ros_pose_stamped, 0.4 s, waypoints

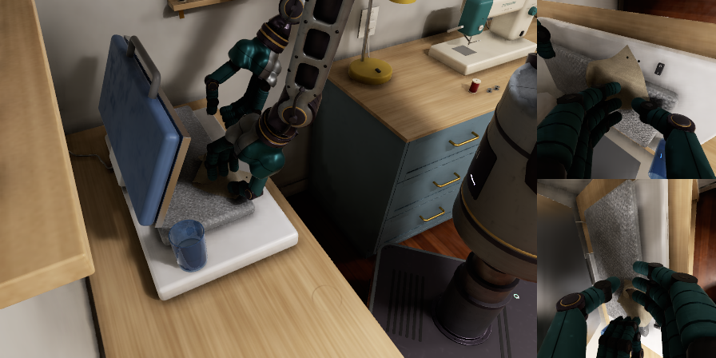R 876 -23 970, 51 36 -78, -64 -45 -62, 25, tips 0 -28 232, 37 25 234, 0 25 234, -37 25 234. L 776 172 907, 54 -11 -84, -69 52 -51, 20, tips 0 25 231, 37 -24 235, 0 -23 234, -37 -23 234. Camera 441 861 1625, 23 -69 -69, -95 -31 -1
right_pose: {position: {x: 0.8760, y: -0.0233, z: 0.9696}, orientation: {x: -0.839, y: 0.435, z: -0.152, w: 0.291}}
right_gripper: {position: 0.0249}
right_thumb: {thumb_x: 0.0000, thumb_y: -0.0282, thumb_z: 0.2315}
right_index: {index_x: 0.0368, index_y: 0.0255, index_z: 0.2344}
right_middle: {middle_x: 0.0000, middle_y: 0.0250, middle_z: 0.2343}
right_ring: {ring_x: -0.0368, ring_y: 0.0250, ring_z: 0.2343}
left_pose: {position: {x: 0.7759, y: 0.1723, z: 0.9069}, orientation: {x: -0.456, y: 0.843, z: -0.185, w: 0.217}}
left_gripper: {position: 0.0196}
left_thumb: {thumb_x: 0.0000, thumb_y: 0.0253, thumb_z: 0.2313}
left_index: {index_x: 0.0368, index_y: -0.0241, index_z: 0.2349}
left_middle: {middle_x: 0.0000, middle_y: -0.0226, middle_z: 0.2344}
left_ring: {ring_x: -0.0368, ring_y: -0.0226, ring_z: 0.2344}

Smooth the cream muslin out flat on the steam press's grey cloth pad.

right_pose: {position: {x: 0.8764, y: -0.0227, z: 0.9692}, orientation: {x: -0.839, y: 0.434, z: -0.151, w: 0.291}}
right_gripper: {position: 0.0250}
right_thumb: {thumb_x: 0.0000, thumb_y: -0.0283, thumb_z: 0.2316}
right_index: {index_x: 0.0369, index_y: 0.0248, index_z: 0.2351}
right_middle: {middle_x: 0.0000, middle_y: 0.0251, middle_z: 0.2343}
right_ring: {ring_x: -0.0369, ring_y: 0.0251, ring_z: 0.2343}
left_pose: {position: {x: 0.7759, y: 0.1755, z: 0.9064}, orientation: {x: -0.456, y: 0.843, z: -0.184, w: 0.217}}
left_gripper: {position: 0.0199}
left_thumb: {thumb_x: 0.0000, thumb_y: 0.0253, thumb_z: 0.2323}
left_index: {index_x: 0.0369, index_y: -0.0232, index_z: 0.2350}
left_middle: {middle_x: 0.0000, middle_y: -0.0233, middle_z: 0.2342}
left_ring: {ring_x: -0.0369, ring_y: -0.0231, ring_z: 0.2343}
